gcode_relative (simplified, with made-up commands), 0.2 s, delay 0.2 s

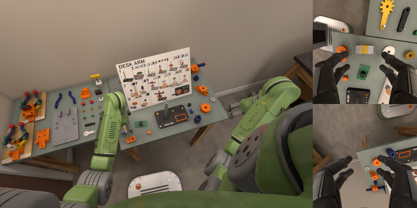R 333 -458 200, 17 -2 -98, 13 99 0, 60, tips 18 -38 146, 18 38 146, -18 38 146, -18 -38 146. L 435 97 61, 0 0 -100, 98 22 0, 78, tips 18 47 147, 18 -47 147, -18 -46 147, -18 47 147. Base. Camera 97 -14 849, 48 -9 -87, -19 -98 0

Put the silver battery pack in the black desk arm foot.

T1 G91 G1 X0.0 Y0.0 Z0.0 A0.0 B0.0 C0.0 S60.1
T2 G91 G1 X-1.5 Y-0.1 Z-11.5 A0.0 B-0.2 C0.0 S78.1
